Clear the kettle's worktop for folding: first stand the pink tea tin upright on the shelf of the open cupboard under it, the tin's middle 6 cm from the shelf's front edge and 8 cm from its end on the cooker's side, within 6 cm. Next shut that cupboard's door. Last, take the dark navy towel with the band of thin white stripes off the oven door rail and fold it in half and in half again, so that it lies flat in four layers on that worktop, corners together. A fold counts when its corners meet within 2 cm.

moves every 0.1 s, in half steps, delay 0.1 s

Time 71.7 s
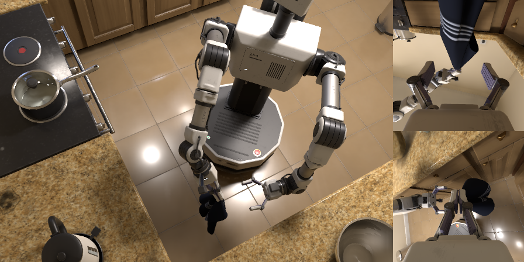C565 R545829338551569449414547478001e535754434 L577859346403500475525500403093e638784384

hold
hold
hold
hold
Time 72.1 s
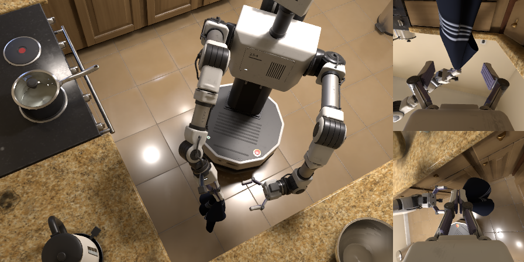C565 R545829338551569449414547478001e535754434 L577859346403500475525500403093e638784384

hold
hold
hold
hold
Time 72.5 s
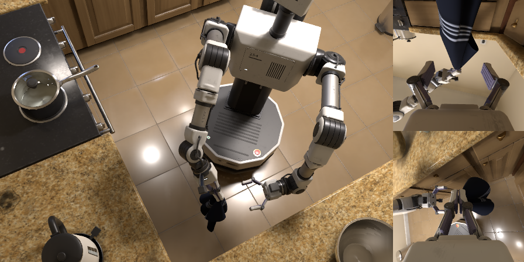C565 R545829338551569449414547478001e535754434 L577859346403500475525500403093e638784384

hold
hold
hold
hold
